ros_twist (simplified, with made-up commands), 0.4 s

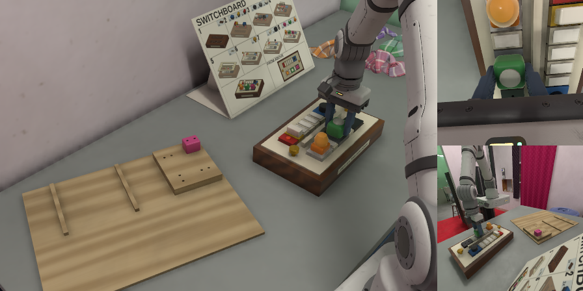R 482 -383 92, 0 0 -100, 99 12 0, 41. Base. Camera -36 465 788, 59 -51 -62, -66 -75 -1

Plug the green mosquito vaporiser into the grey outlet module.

twist: {linear: {x: 0.000, y: 0.000, z: -0.003}, angular: {x: 0.00, y: 0.00, z: 0.00}}
gripper: {position: 0.056}
cmd_vel: {linear: {x: 0.000, y: 0.000}, angular: {z: 0.000}}
